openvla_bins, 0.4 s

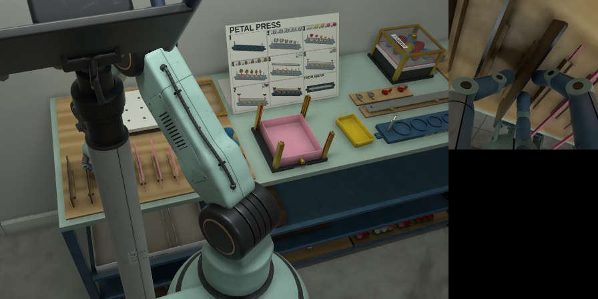R -345 59 1220, -7 65 75, 95 -18 25, 24, tips 0 -21 147, 17 10 146, -17 10 146. Base. Camera 1030, 7 -65 -75

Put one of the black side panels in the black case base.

129 129 126 129 126 128 25 128 133 128 124 126 128 132 125 128 128 128 128
